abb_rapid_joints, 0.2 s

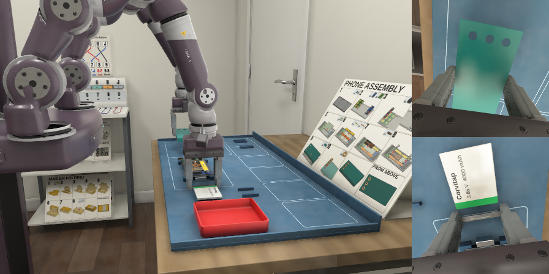R joints -8 27 30 102 0 21 -81, 411 -140 21, 0 0 -100, -100 1 0, 61. L joints 6 16 33 100 0 31 -97, 415 227 77, 0 0 -100, 100 -1 0, 75. Torso joints 660. Base. Camera 274 -927 324, 18 96 -22, 98 -18 -1
T_ROB_R: MoveAbsJ [-7.9,26.5,29.7,102.5,-0.4,21.2,-81.2], vmax, fine, tool0;
T_ROB_R: g_MoveTo 61.2;
T_ROB_L: MoveAbsJ [6.0,15.8,33.2,99.7,-0.3,31.4,-96.5], vmax, fine, tool0;
T_ROB_L: g_MoveTo 75.2;
Set_torso [660.0];
Set_base [0.0,0.0,0.0];

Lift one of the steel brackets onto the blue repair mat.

T_ROB_R: MoveAbsJ [-7.9,26.7,29.6,102.3,-0.4,21.5,-80.9], vmax, fine, tool0;
T_ROB_R: g_MoveTo 75.2;
T_ROB_L: g_MoveTo 65.2;
Set_base [0.1,0.0,0.0];
